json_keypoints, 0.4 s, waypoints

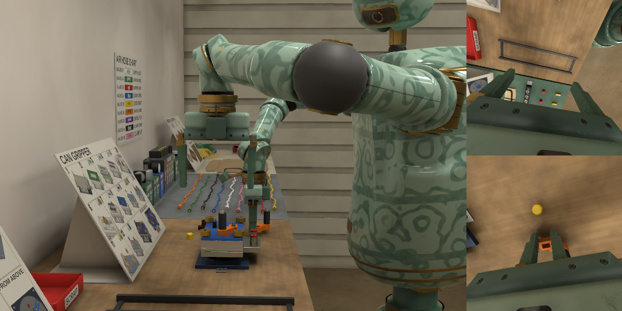R 378 -230 25, 1 0 -100, 3 -100 0, 23. L 423 254 233, 1 1 -100, -100 -3 -1, 108. Base. Camera 324 1140 384, 8 -99 -12, -100 -8 0
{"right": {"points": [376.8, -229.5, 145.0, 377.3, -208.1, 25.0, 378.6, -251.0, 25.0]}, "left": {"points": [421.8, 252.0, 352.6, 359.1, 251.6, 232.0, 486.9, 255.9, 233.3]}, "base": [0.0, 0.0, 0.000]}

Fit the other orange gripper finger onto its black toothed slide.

{"right": {"points": [438.5, -107.6, 223.2, 438.6, -96.8, 103.2, 439.4, -116.8, 103.1]}, "left": {"points": [421.6, 252.2, 352.7, 358.9, 251.8, 232.1, 486.6, 256.1, 233.4]}}
